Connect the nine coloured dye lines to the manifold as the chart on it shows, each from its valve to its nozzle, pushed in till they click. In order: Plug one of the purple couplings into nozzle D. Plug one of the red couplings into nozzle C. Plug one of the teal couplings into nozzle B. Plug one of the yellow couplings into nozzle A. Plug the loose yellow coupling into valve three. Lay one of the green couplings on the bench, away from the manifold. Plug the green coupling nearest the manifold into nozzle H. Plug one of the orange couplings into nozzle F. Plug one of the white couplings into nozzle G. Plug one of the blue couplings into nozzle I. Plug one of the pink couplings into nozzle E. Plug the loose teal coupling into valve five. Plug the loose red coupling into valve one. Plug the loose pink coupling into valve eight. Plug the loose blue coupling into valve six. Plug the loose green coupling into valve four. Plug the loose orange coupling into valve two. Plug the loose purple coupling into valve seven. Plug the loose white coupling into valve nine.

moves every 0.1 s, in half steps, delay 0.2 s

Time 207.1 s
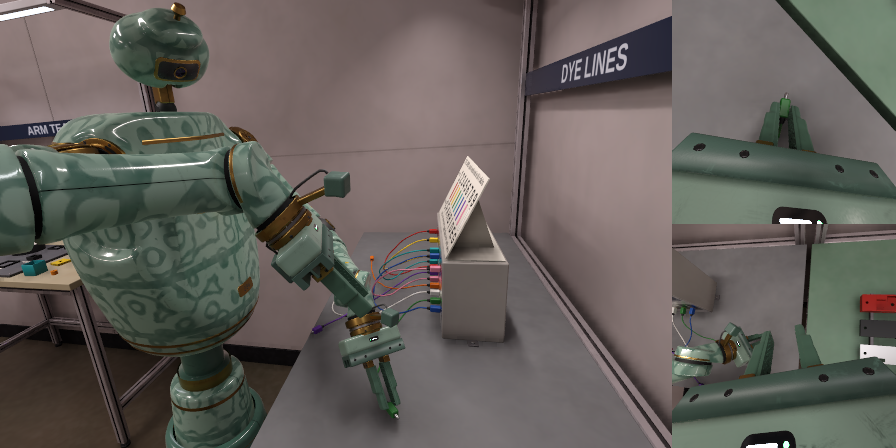C516 R506557352561579502502500400030e423507298 L514621382525579444409499459013e483574483

L483472607500482500500
L481476608501482498500
L481476608501482498500
L481474608500482500500
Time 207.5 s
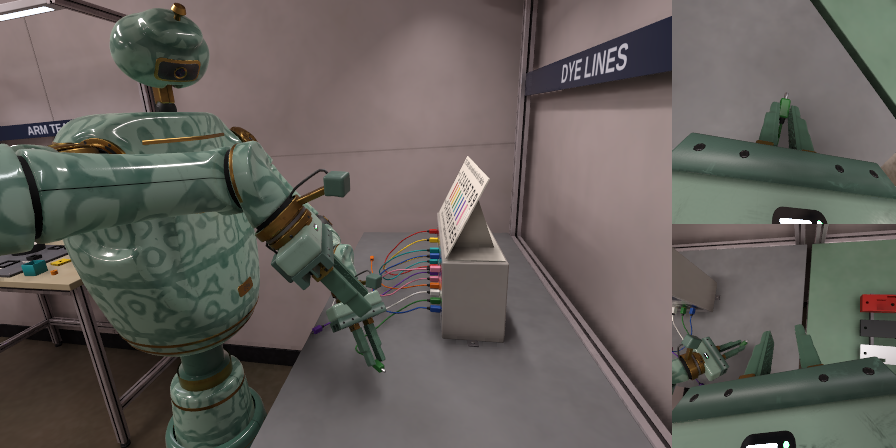C516 R506557352561579502502500400030e423507298 L511614403533579448415500447013e479576503

L485474606500482500500
L501466603502482501500
L517458598502482501500e495460581
L535450591500482500500
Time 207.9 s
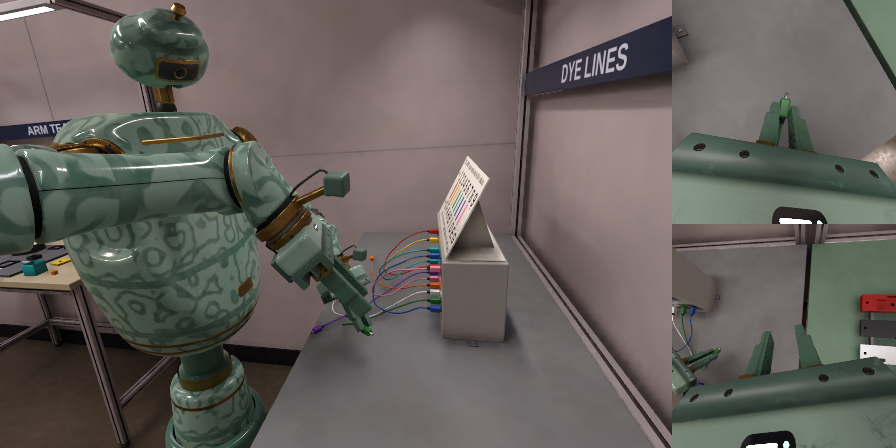C516 R506557352561579502502500400030e423507298 L508608426539579452423499436013e473574523

L547444588501482498500
L552440584501484498500
L552440581500484500500
L552440581500482500500
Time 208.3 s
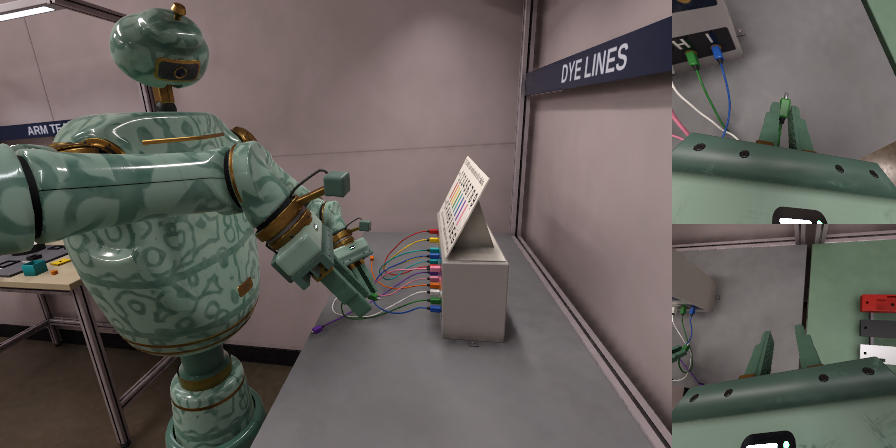C516 R506557352561579501502500400030e423507298 L516597444545579458431500427013e474563537

L552442584500482500500
L552444584500484500500
L551450585500484500500
L553470589501482498500
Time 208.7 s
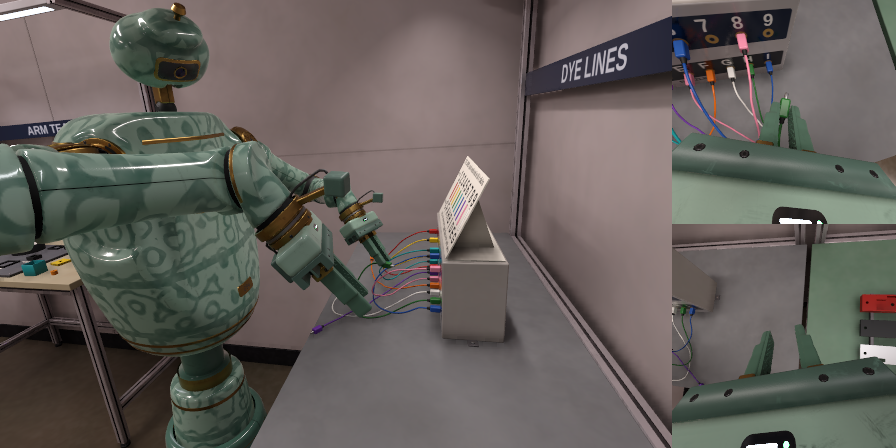C516 R506557352561579501502500400030e423507298 L529583463550579464442499419013e473549549

L555494593501480498500
L557510595500480500500
L557516597500482500500
L557520597500482500500
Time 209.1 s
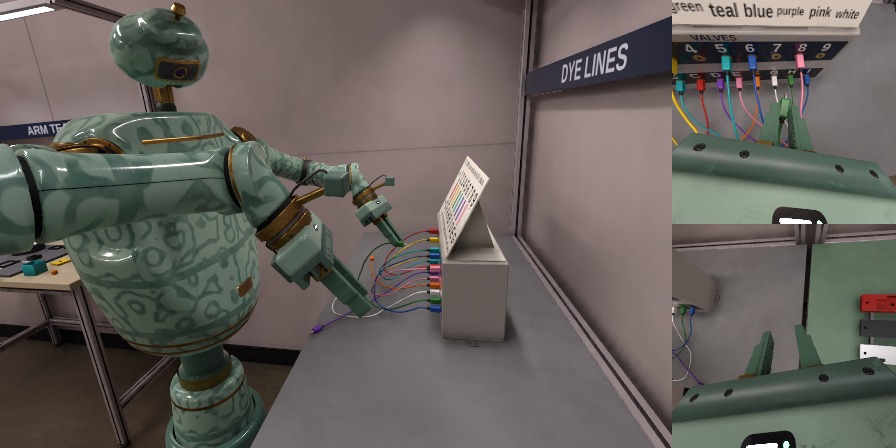C516 R506557352561579501502500400030e423507298 L539582480554579470452500412013e468538557

L558522593501480498500
L565530576501476498500
L571538555503476500500
L559538524500480500500
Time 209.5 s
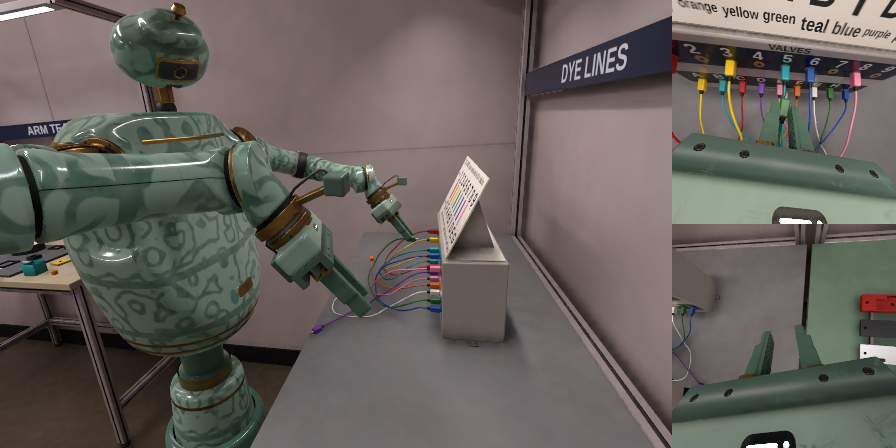C516 R506557352561579501502500400030e423507298 L554588501558579480468500405013e466535559

L540530503500484500500
L518516496
L505504496
hold
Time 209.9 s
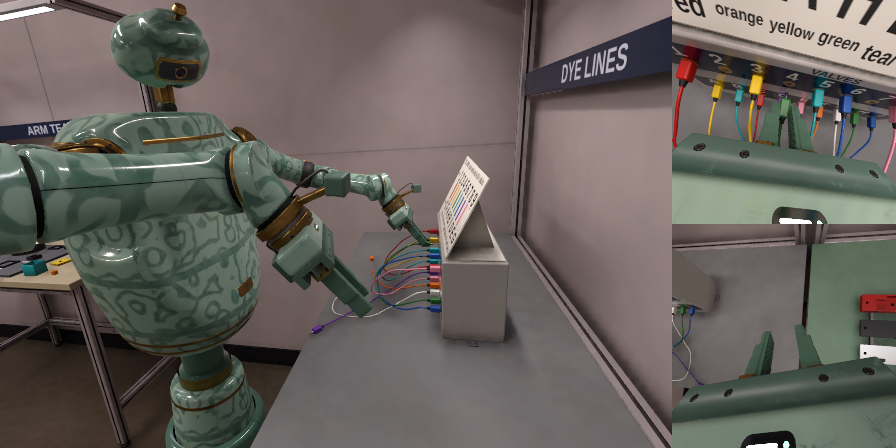C516 R506557352561579501502500400030e423507298 L561594502560579485476500403013e470543554

hold
hold
L502498497
L508498496
L511498496
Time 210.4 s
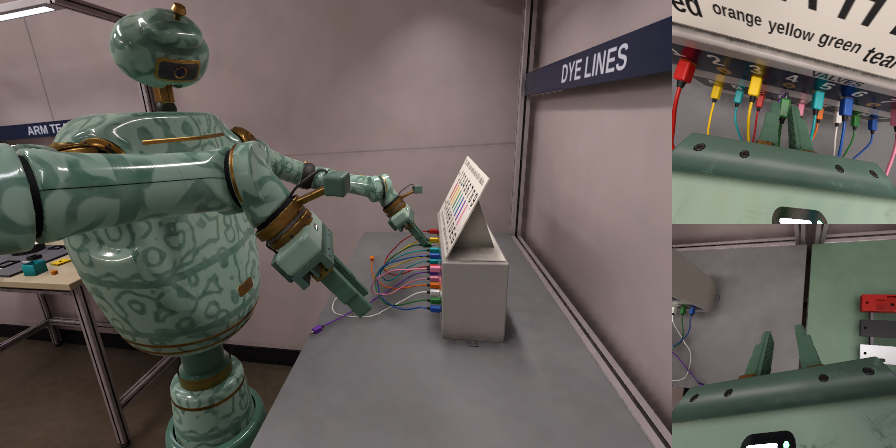C516 R506557352561579501502500400030e423507298 L562593502560579485476500403013e471543553

L511500496
L510500497
L510498497
L511496496
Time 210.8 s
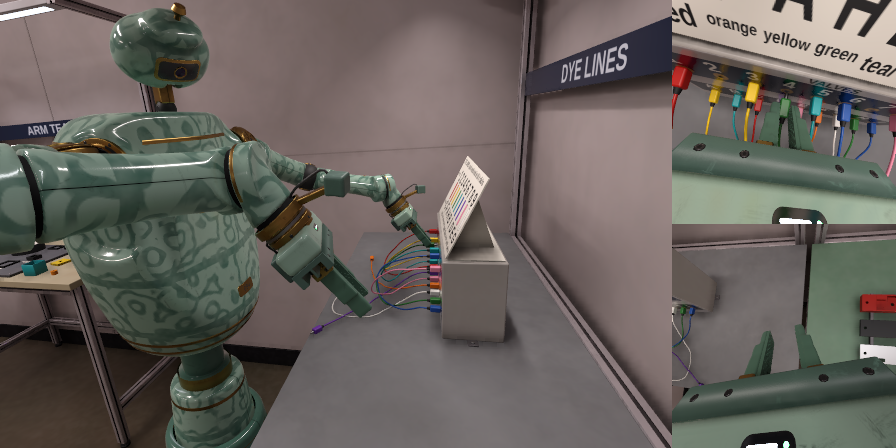C516 R506557352561579501502500400030e423507298 L564594501559579485476500403013e472545552

L512498497
L512498497500500497500
L515498496
L518498496
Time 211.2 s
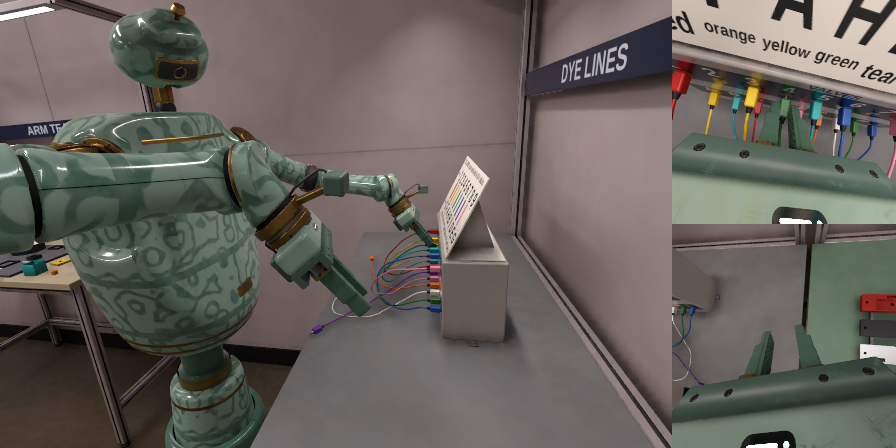C516 R505557352561579501502500400030e423507298 L565594501559579486476500403013e474545551

L521498496
L521498496
L501500498500500497500
hold
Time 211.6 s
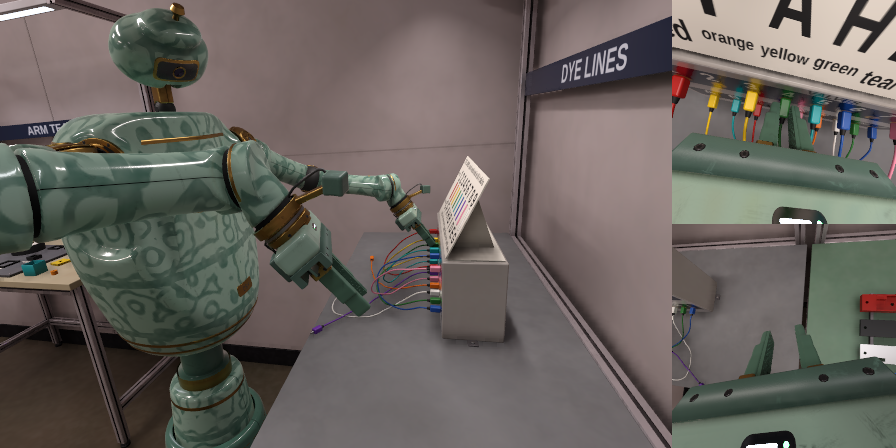C516 R505556352562579501502500400030e423507298 L566594501558580486476500403013e475546549

L501498498
hold
hold
hold
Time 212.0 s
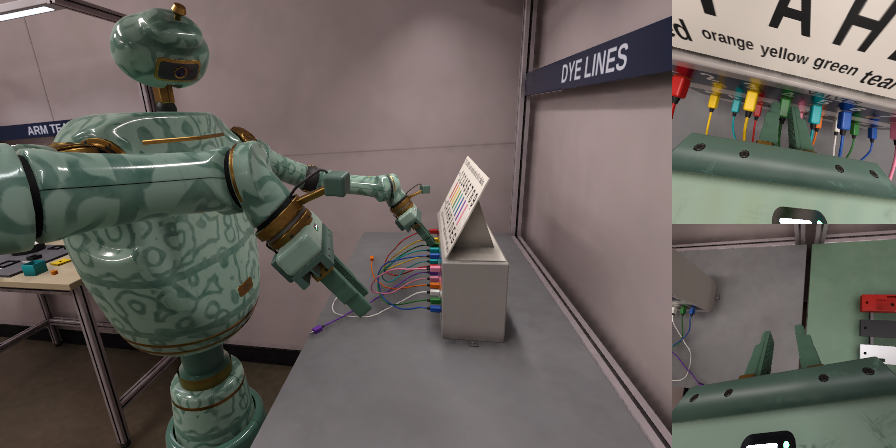C516 R506557352561579501502500400030e423507298 L566594501559579486476500403013e474546550

L500500500500500500500
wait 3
L500500500500500500517
hold
hold
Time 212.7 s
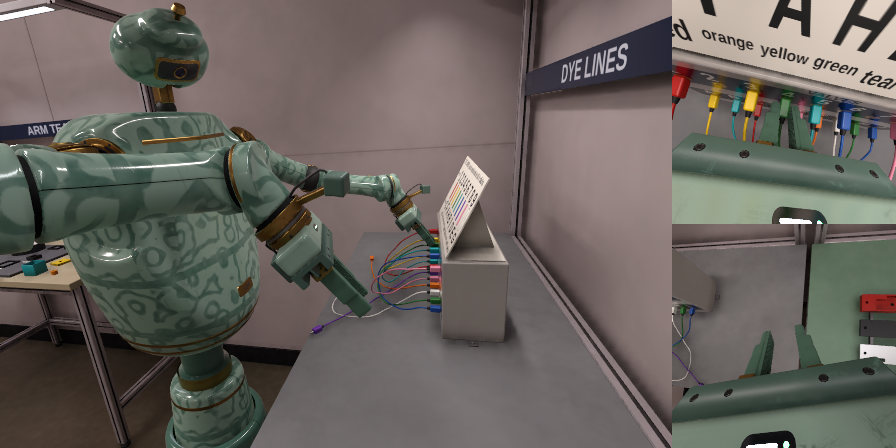C516 R506557352561579501502500400030e423507298 L566594501559580486476500403014e474546550

hold
L497494500
L485474504500498497500
L474454511500496497500
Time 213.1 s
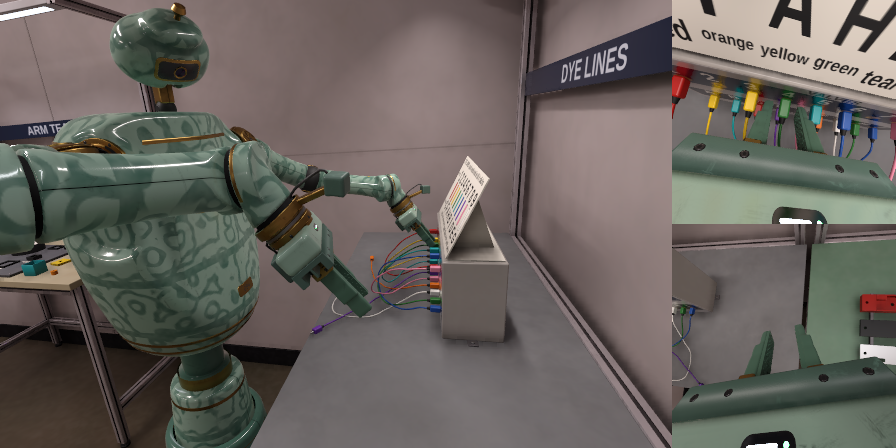C516 R506557352561579501502500400030e423507298 L566594501559580486476500403030e474546550

L464454528497484500500
L462468544496470502500
L466484552498462503500
L471492553498460503500
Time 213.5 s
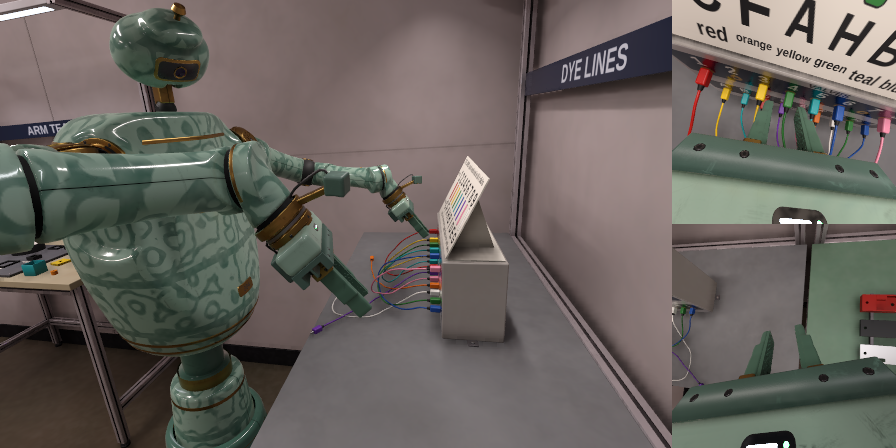C516 R506557352561579501502500400030e423507298 L559585507561579493491499400030e470539556

L471498553498460503500
L471500553498460503500
L467504555498460503500
L462510554496460505500
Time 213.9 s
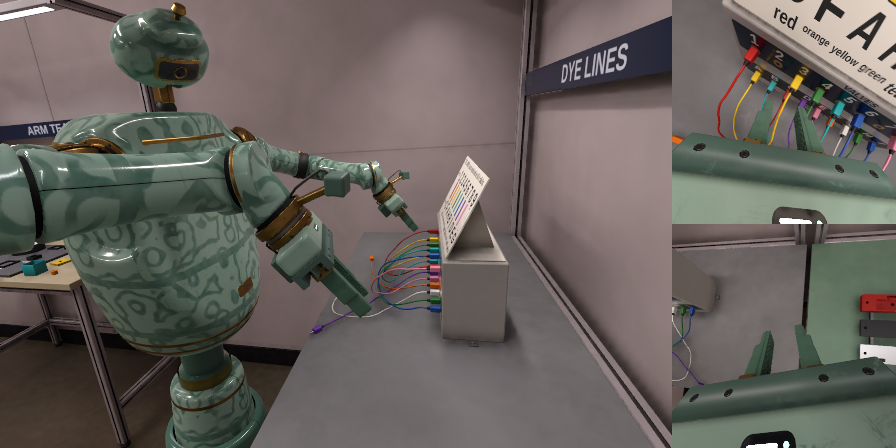C516 R506557352561579501502500400030e423507298 L553585517559580507516497401030e466534560

L455518554498460506500
L451522556499460504500
L450524557498462503500
L448526556498460503500
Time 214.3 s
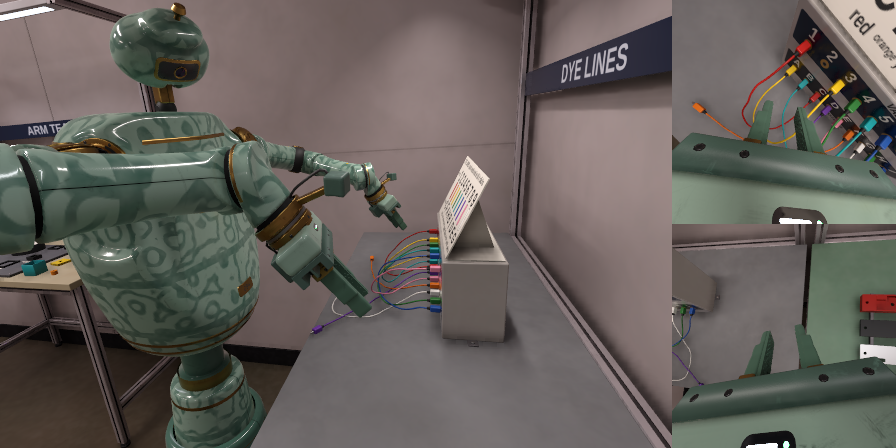C516 R506557352561579501502500400030e423507298 L544588529552582522544496410030e462528563

L448524556498460503500
L448524556498460503500
L449526555498460503500
L453528552498460506500
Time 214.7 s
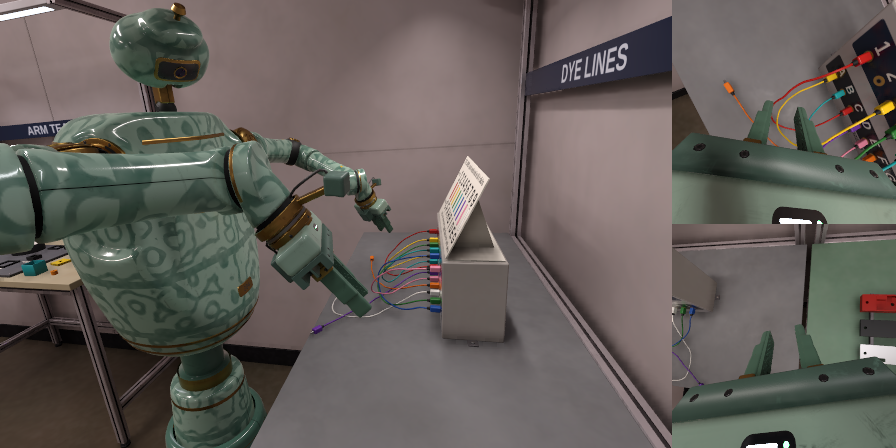C516 R506557352561579501502500400030e423507298 L534593541542584534568495427030e458521565

L465536551498460506500
L480544547498460503500
L490550543498462503500
L493552542498462503500
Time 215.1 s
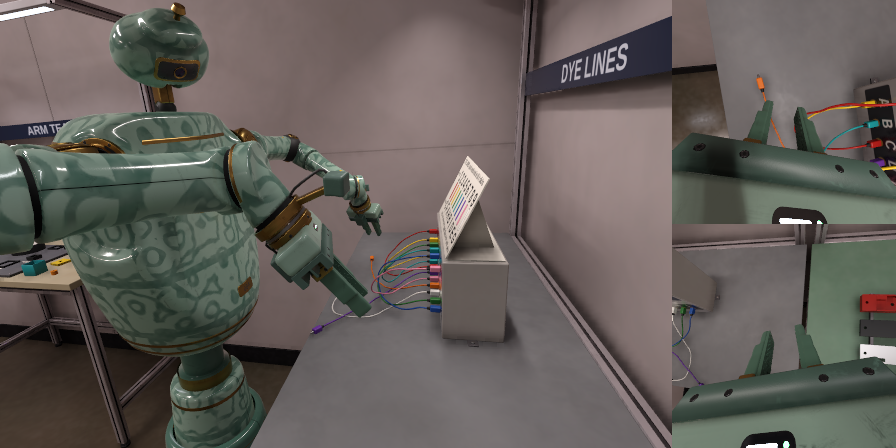C516 R506557352561579501502500400030e423507298 L526601551528586543586496450030e458522565

L492552541498460503500
L493550540498462503500
L496540532498468503500
L496526522499478502500
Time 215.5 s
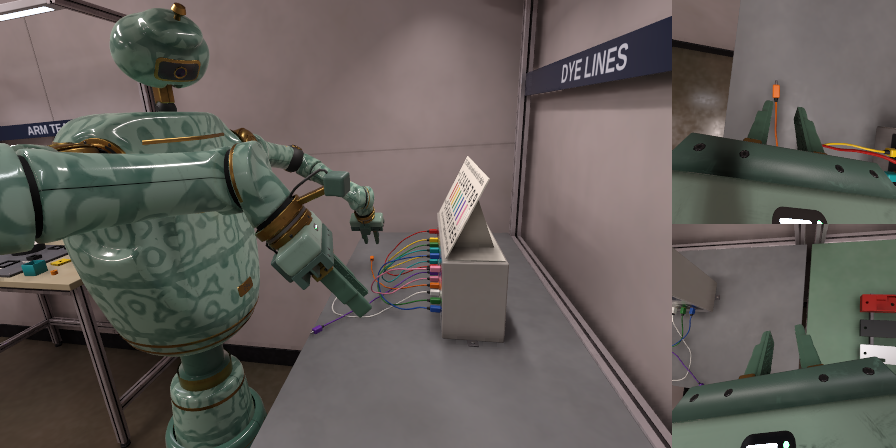C516 R506557352561579501502500400030e423507298 L525612560513587547597498476030e460531563

L497514510500488500500
hold
hold
hold
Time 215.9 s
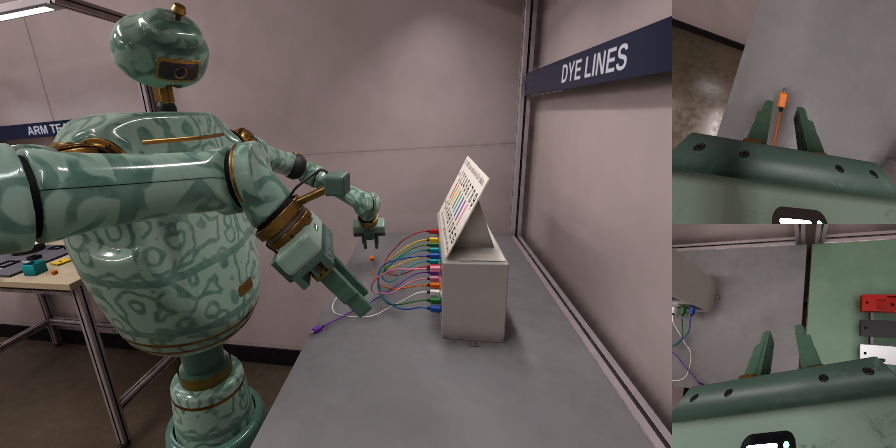C516 R506557352561579501502500400030e423507298 L525616563508588547599499487030e461535562

L501512506502500501500
L500528510
L500546513500498500500
L501552516502498501500
L502544511502498501500
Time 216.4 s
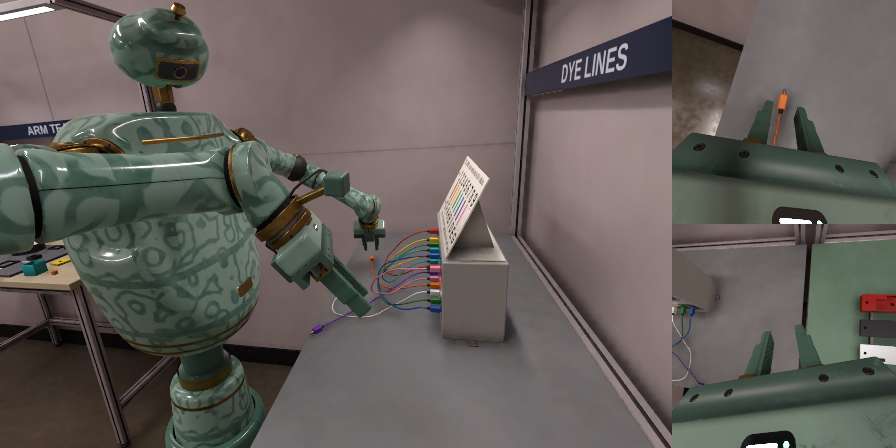C516 R506557352561579501502500400030e423507298 L525620564507587548599499487030e461539560

L501528508
L499512504
L499504502500500500500
hold
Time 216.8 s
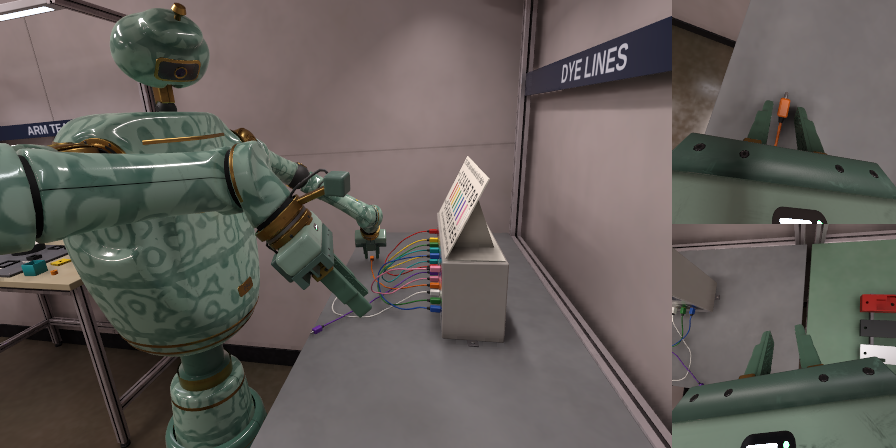C516 R506557352561579501502500400030e423507298 L525629567506587549599500488030e462544558

hold
L498498499500500500470
hold
hold
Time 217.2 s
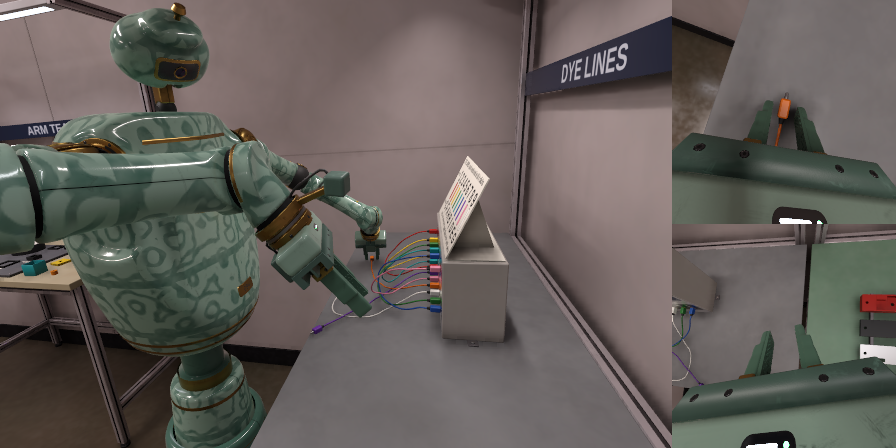C516 R506557352561579501502500400030e423507298 L525629567505587549599500488020e462544558

L500500500
L501496498
L500474490500506500500
L503448480500516500500
L512434471500526500500
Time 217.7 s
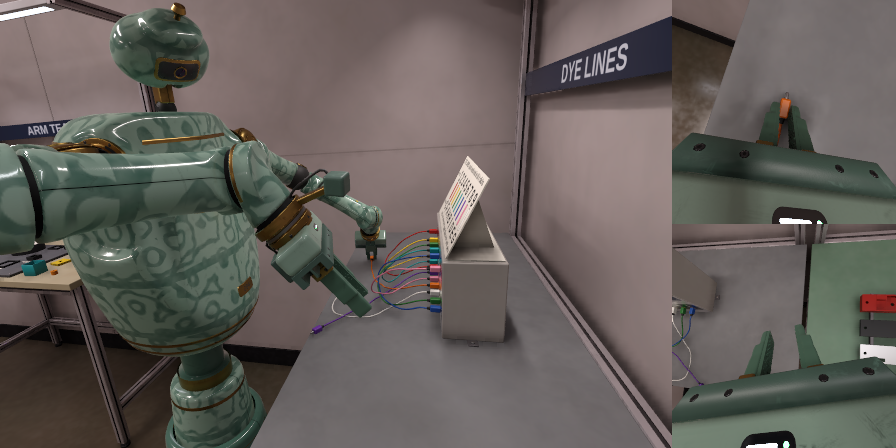C516 R506557352561579501502500400030e423507298 L525625565507587549599500485013e462543558

L522432467500534500500
L530434467499538502500
L531438468499540502500
L531440468500540500500
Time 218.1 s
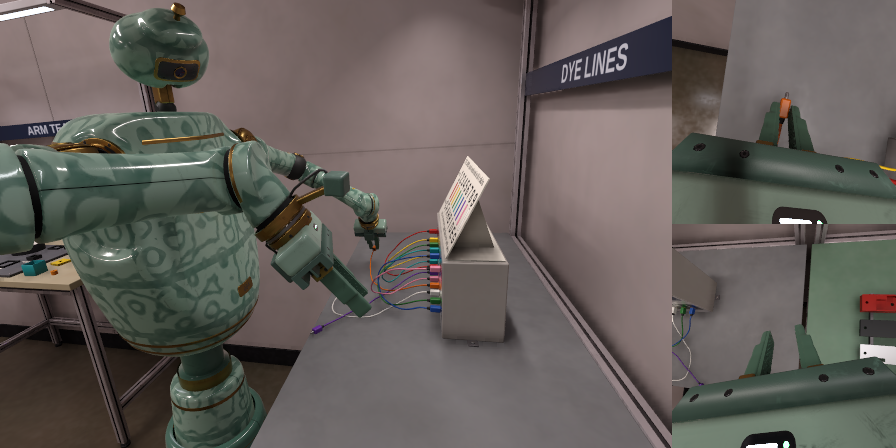C516 R506557352561579501502500400030e423507298 L529613559517587546594500465013e461533562

L530442467500540500500
L524448468498538499500
L517458470498538499500
L510466473500540500500
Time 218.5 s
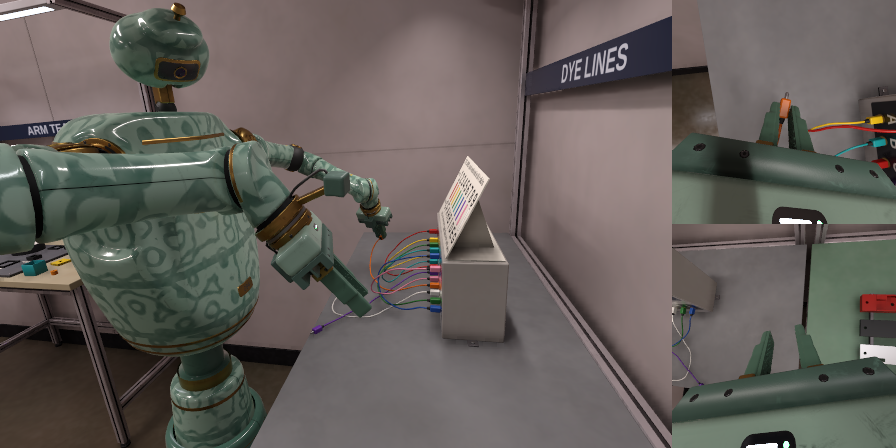C516 R506557352561579501502500400030e423507298 L535601552530587539579500439013e460526564

L509468472500540500500
L507468470499540502500
L507470470499538502500
L509470472500540500500
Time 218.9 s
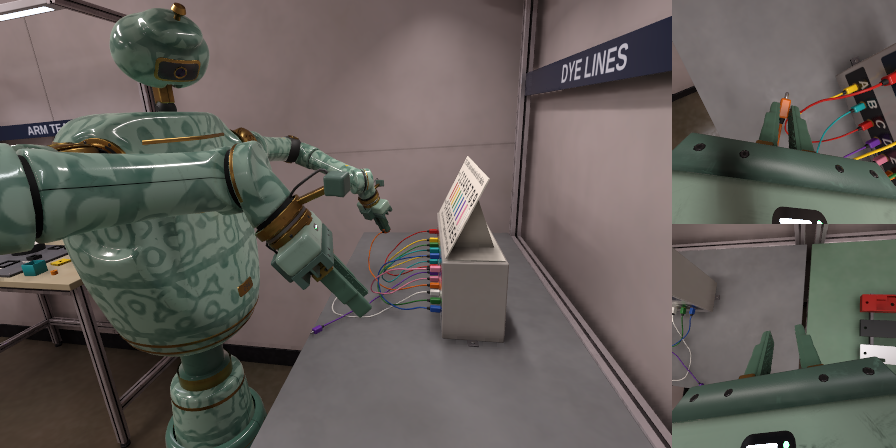C516 R506557352561579501502500400030e423507298 L538593546540587527556500417013e458519566

L510470470498540499500
L518476469498540499500
L531484466500538500500
L543492462500538500500
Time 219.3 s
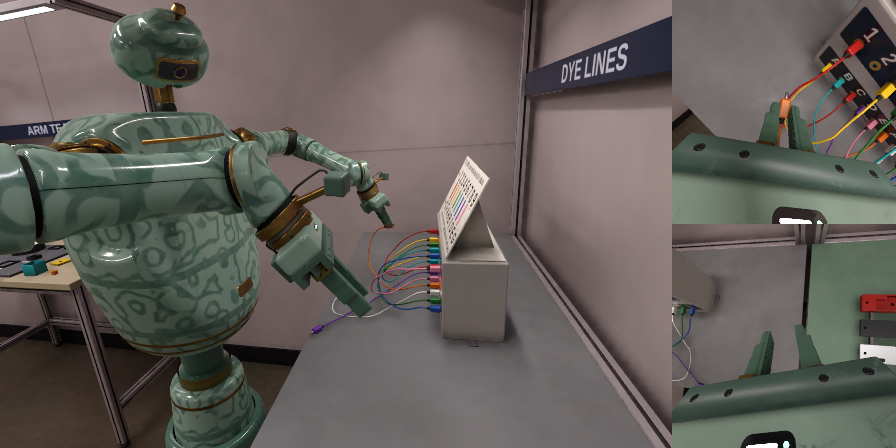C516 R506557352561579501502500400030e423507298 L541588539547587515530500405013e456514566

L551498458499540502500
L557500457500540500500
L558502459500540500500
L564514461500538500500
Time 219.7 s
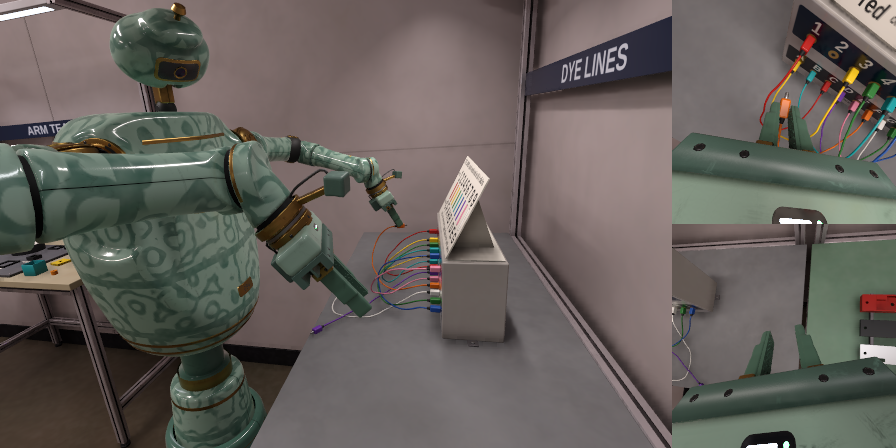C516 R506557352561579501502500400030e423507298 L550587532548587502505500400013e461524564

L568524463500536497500e547564460
L559530471500528497500
L542526484501518498500
L519516494
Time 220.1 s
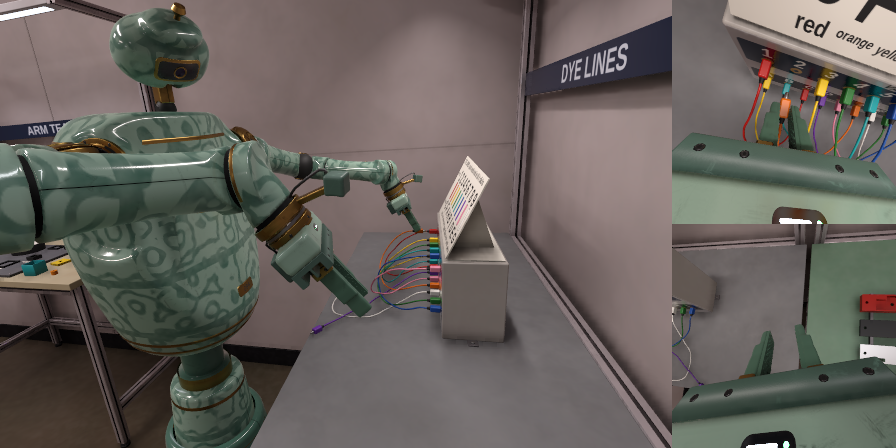C516 R506557352561579501502500400030e423506298 L564591524548587489480499402013e470538556

L504506501
L499500502
hold
hold
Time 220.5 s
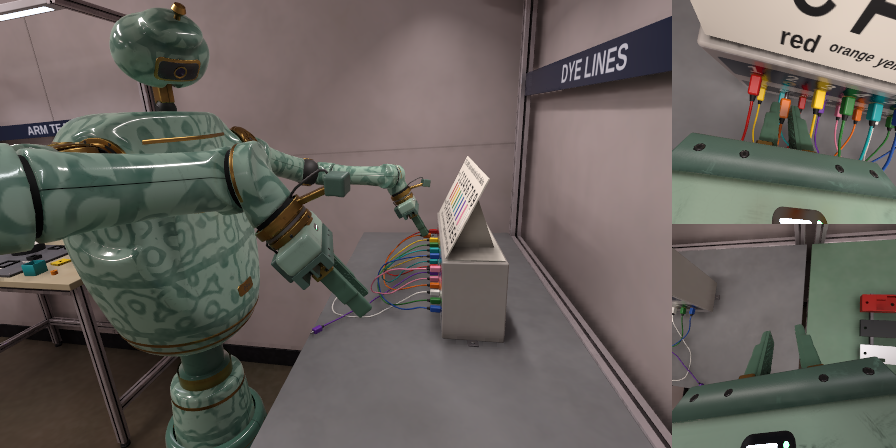C516 R506557352561579501502500400030e423506298 L566594524548587488477500403013e472540554

L504500498
L507498498
L510498497
L510498497
L510500497
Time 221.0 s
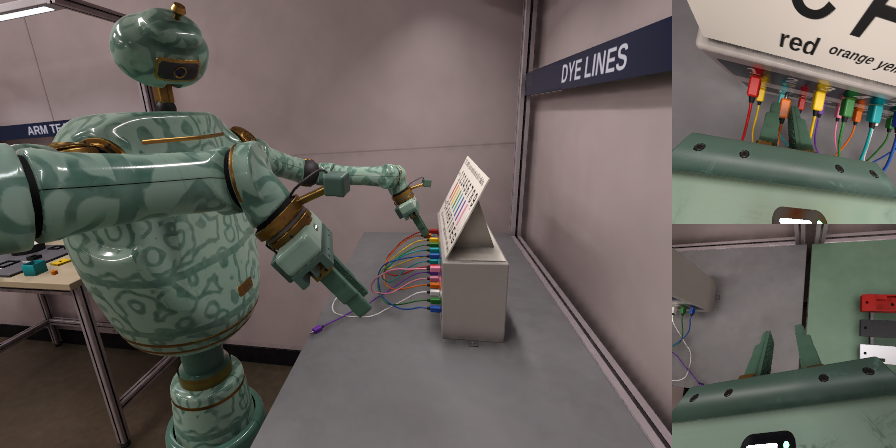C516 R506557352561579501502500400030e423506298 L568593523548587488477500403013e473541553

L510500497
L510498497
L508498499
L511498498
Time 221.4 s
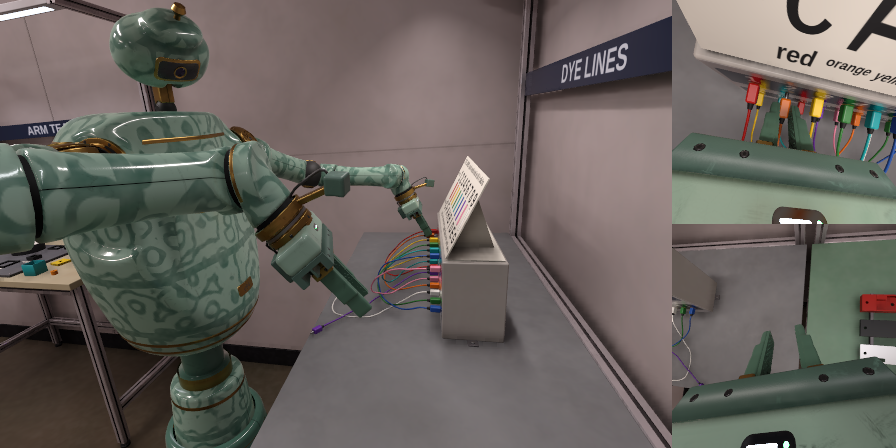C516 R506557352561579501502500400030e423506298 L570594523548587488477500403013e475542551

L514498498
L515498496
L517498498
L520500497
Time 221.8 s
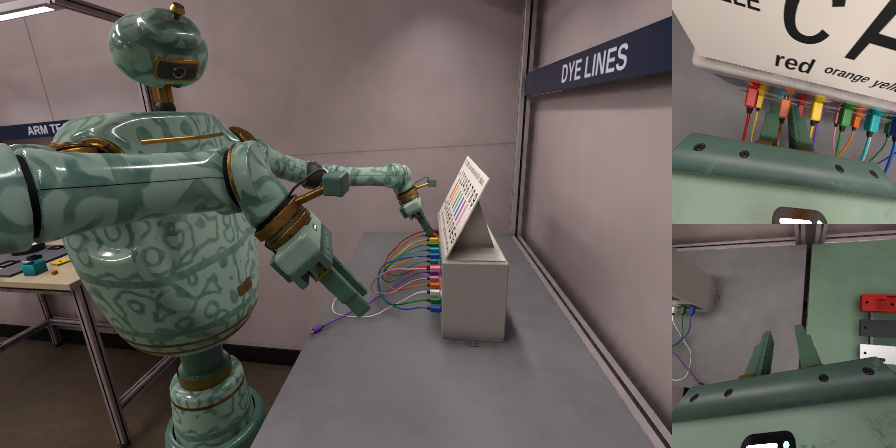C516 R505557352561579501502500400030e423506298 L571594522546588489476500403013e476543550

L520498497
L502500501500500500500
L502500501500500497500
hold
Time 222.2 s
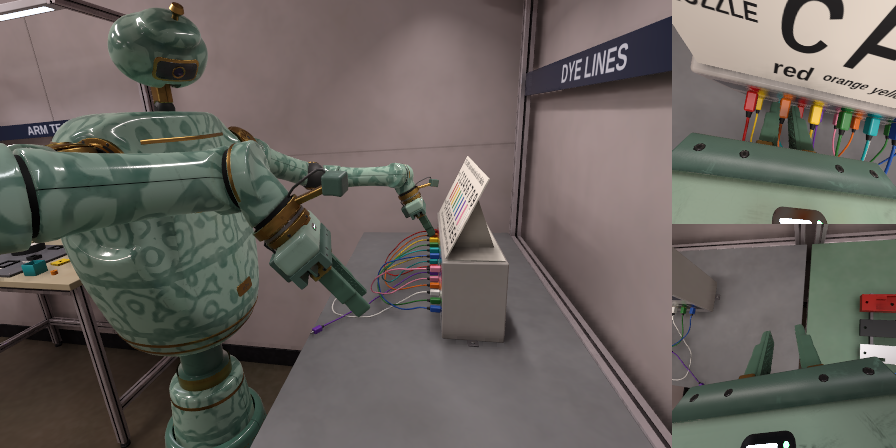C516 R505557352562579501502500400030e423506298 L572594522546588489476500403013e477543549

hold
hold
hold
L500500500500500500500
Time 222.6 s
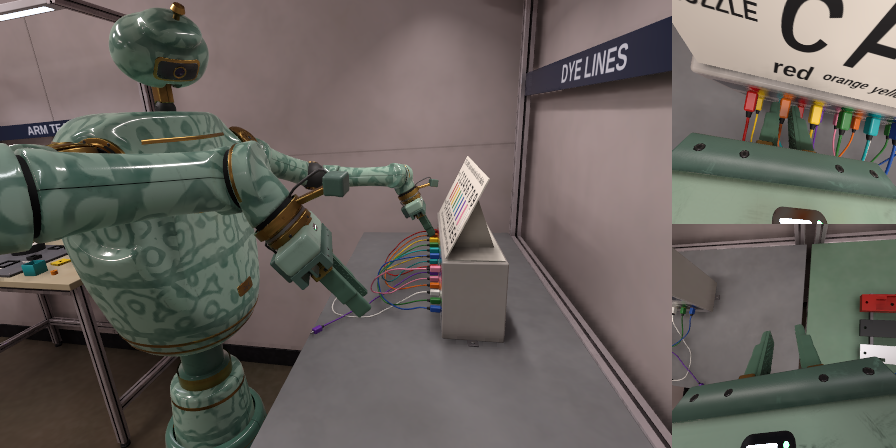C516 R505557352561579501502500400030e423506298 L572594522547588489476500403013e477543549

hold
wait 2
L500500500500500500517
hold
hold
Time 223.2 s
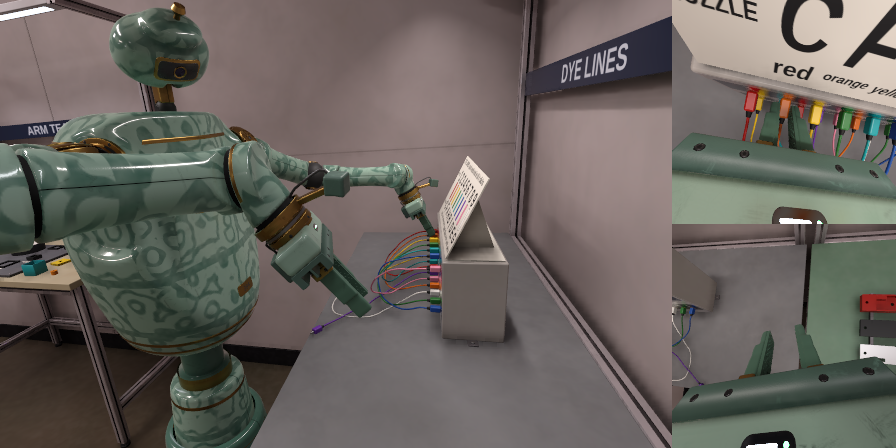C516 R506557352561579501502500400030e423506298 L572594522547588489476500403029e477543550

hold
hold
L492478501500500497500
L479454502498502496500
L461450488498512499500
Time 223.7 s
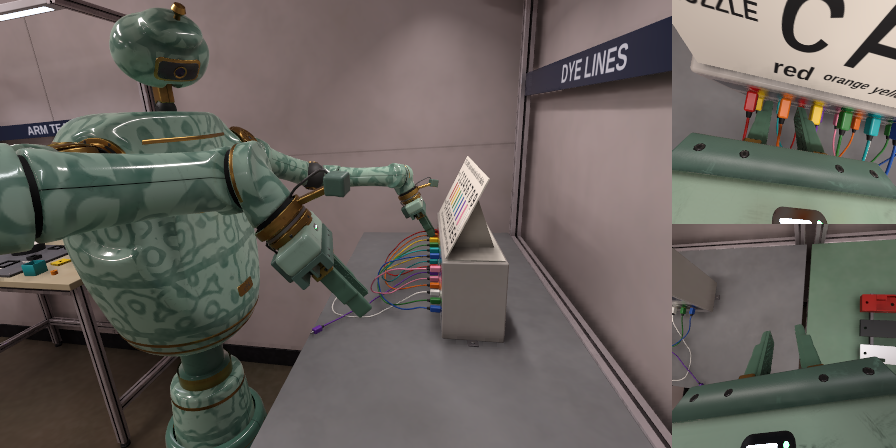C516 R506557352561579501502500400030e423506298 L571591522548587488476500403030e476542550

L447464471497528500500
L442480457497536500500
L444492451496540499500
L444498448496540499500
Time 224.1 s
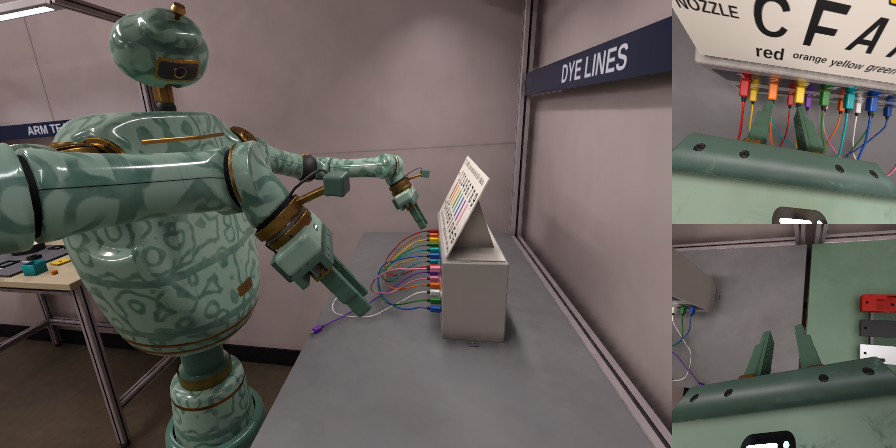C516 R506557352561579501502500400030e423506298 L560584516545587478458499409030e470536557

L443498450496542499500
L444498451496542499500
L444498451496540499500
L443504450497540500500
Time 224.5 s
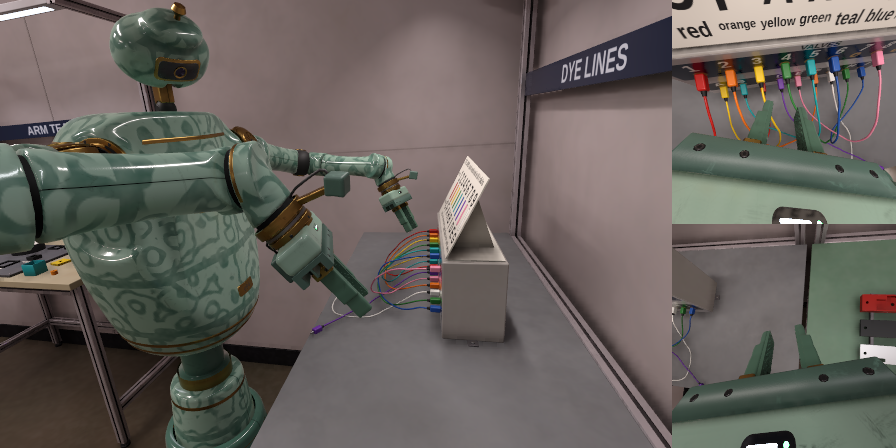C516 R506557352561579501502500400030e423506298 L550584507539585466436498423030e465532561

L441508451497542500500
L441514451494542501500
L443518453496540499500
L442520454496540499500
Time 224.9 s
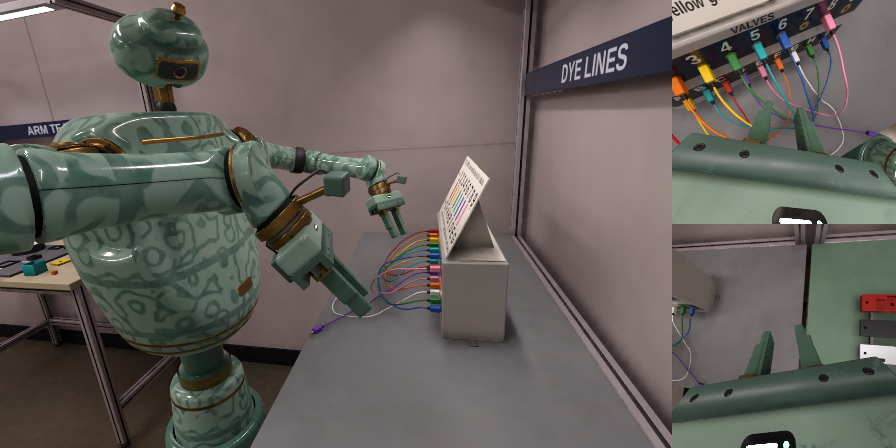C516 R506557352561579501502500400030e423506298 L537586495526584453415497448030e463530562

L443520453496540499500
L443520453497540500500
L442520454497540500500
L441520456497540500500
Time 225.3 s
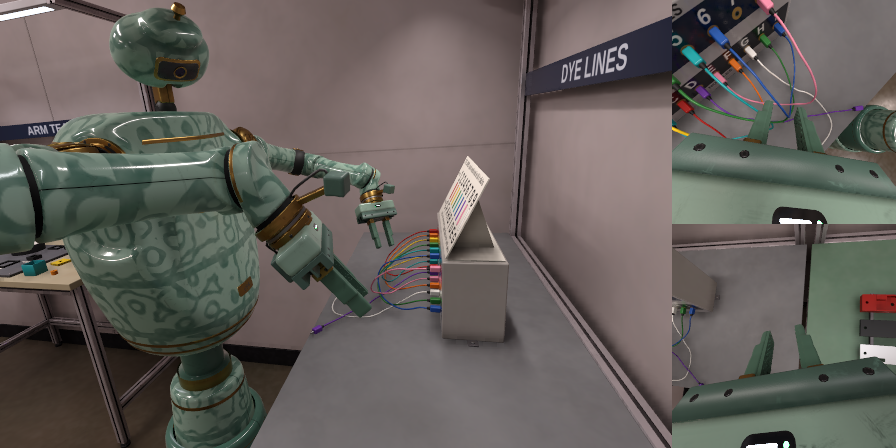C516 R506557352561579501502500400030e423506298 L525590486512583445403497474030e463533561

L439520455496540499500
L442520457496540499500
L441520456496540499500
L444526455497540500500
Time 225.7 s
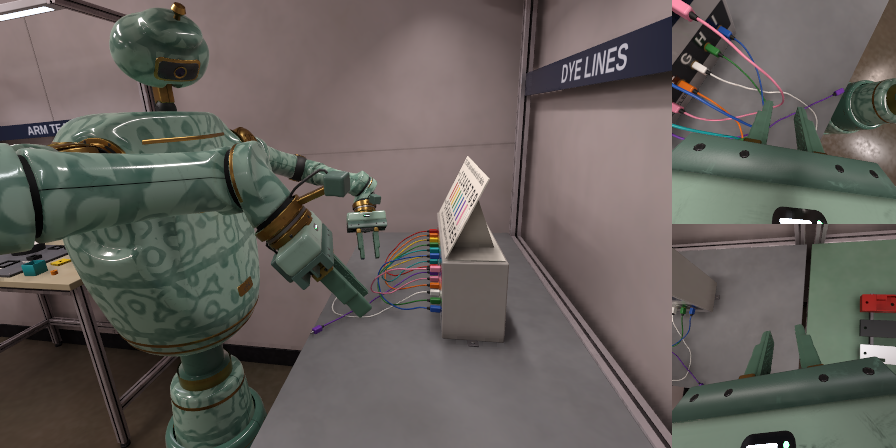C516 R506557352561579501502500400030e423506298 L512595476496581442400497503030e464539559

L442534457498540499500
L442538457498540499500
L440540457497540500500
L441540459496540499500
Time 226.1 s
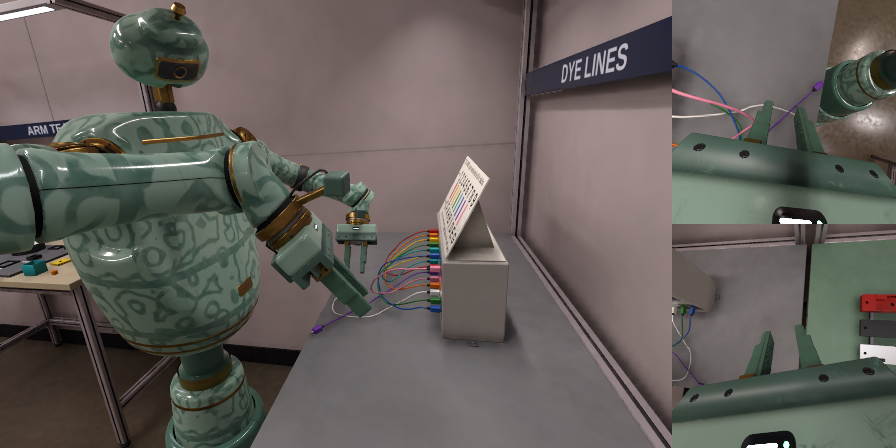C516 R506557352561579501502500400030e423506298 L500602467480581444405498532030e466547554

L444540458497538498500
L444542458498538499500
L444540461497538500500
L452534467498534499500
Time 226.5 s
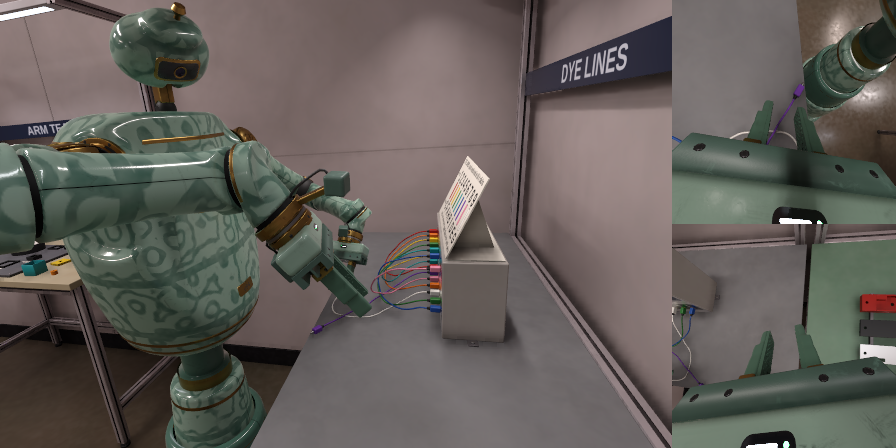C516 R506557352561579501502500400030e423506298 L490610459467579449416500554030e468557547

L464526475498526499500
L478514486498514499500
hold
hold
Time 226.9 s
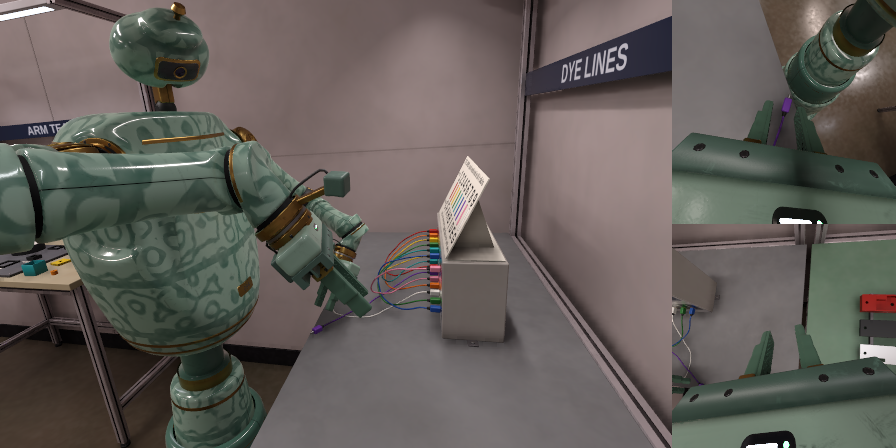C516 R506557352561579501502500400030e423506298 L482616454458579455428501569030e469563541

L502500501
L500502500
L497512498500502500500
L491526498502504501500
L487540498502506501500
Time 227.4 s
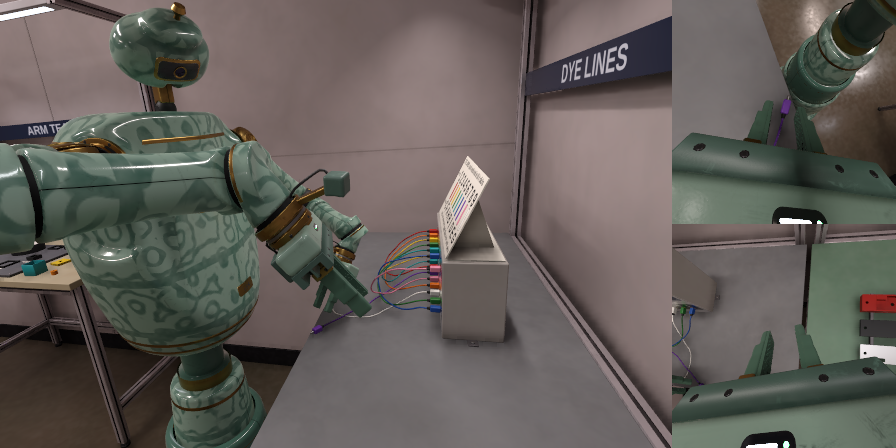C516 R506557352561579501502500400030e423506298 L482616454458579455428502569030e469564540

L484550495502506501500
L486546495502506501500
L490532497
L494516498500502500500
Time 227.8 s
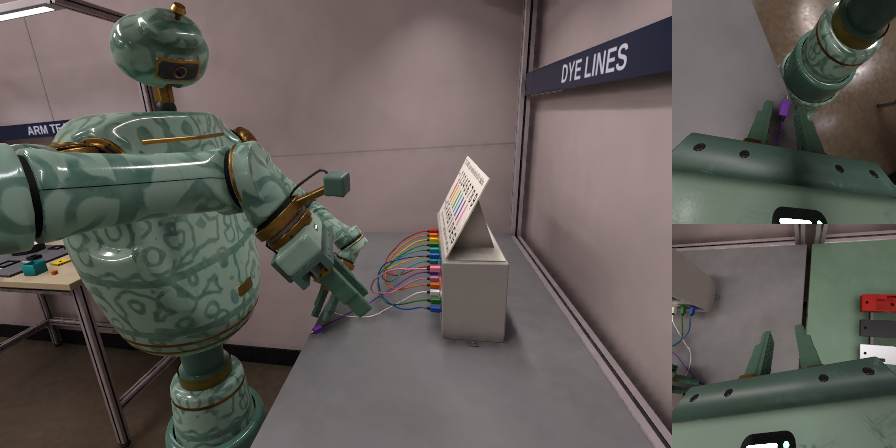C516 R506557352561579501502500400030e423506298 L479626453455579458431500573030e467568537

L497506500
hold
hold
L500500500500500500470
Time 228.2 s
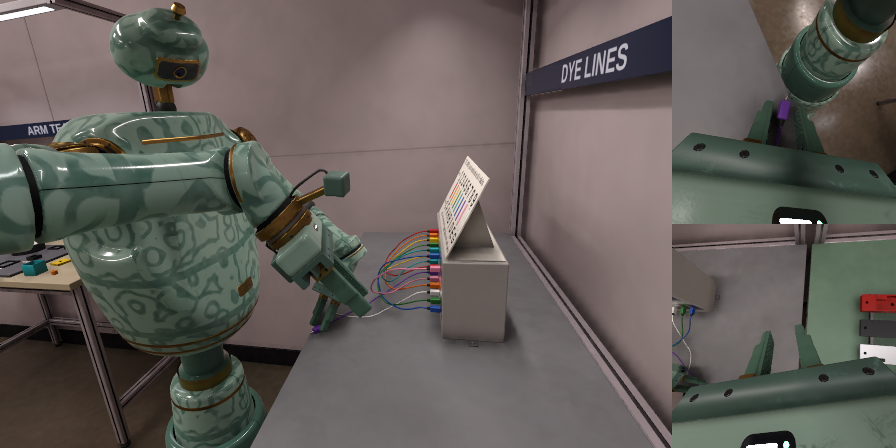C516 R506557352561579501502500400030e423506298 L478628452455579458432500573030e467569536

hold
hold
hold
L500496500
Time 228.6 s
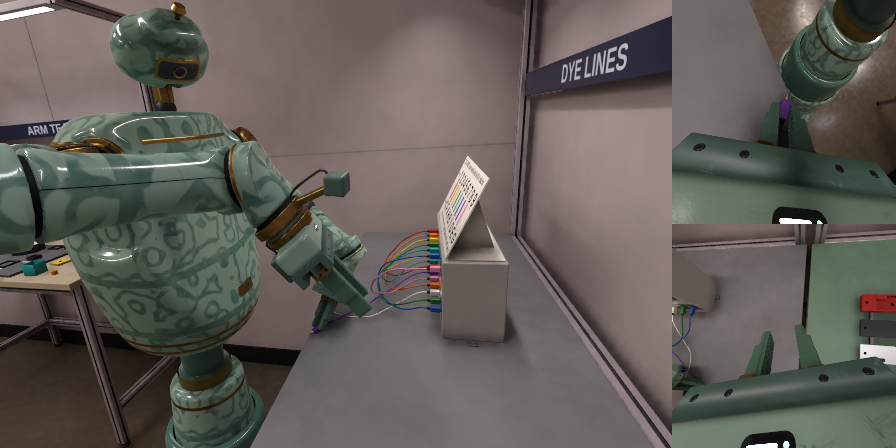C516 R506557352561579501502500400030e423506298 L478628453455579458432500573013e467569536

L508478503500494500500
L517454510500486500500
L529440514500476500500
L539440512500466500500
